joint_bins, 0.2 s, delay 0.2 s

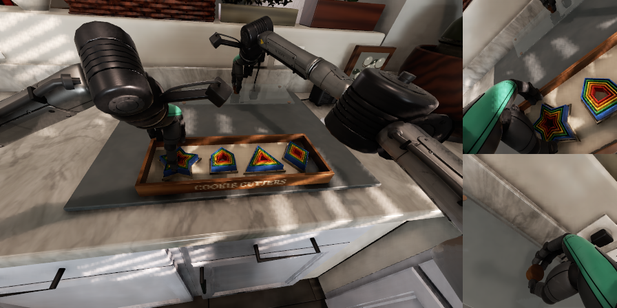R joints 105 14 -78 35 -116 61 -152, 785 -141 76, 11 0 -99, 99 -6 11, 21, tips 15 28 124, 24 64 126, 6 64 125, -10 42 56, -22 42 51. L joints 91 34 -65 123 54 -104 71, 460 64 64, 1 1 -100, -100 6 -1, 73, tips 15 -3 124, 24 -91 126, 6 -91 125, -9 -40 66, -21 -39 60. Torso joints 178. Base. Head -11 31. Camera 164 10 317, 72 -17 -67, -18 -98 6

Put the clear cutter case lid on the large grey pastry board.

126 129 127 130 127 126 129 17 128 128 128 128 128 128 128 128 128 128 128 128 128 128 128 125 129 126 129 125 130 129 161 128 121 128 128 134 128 129 135 128 128 128 128 128 128 128 128 128 128 128 128 128
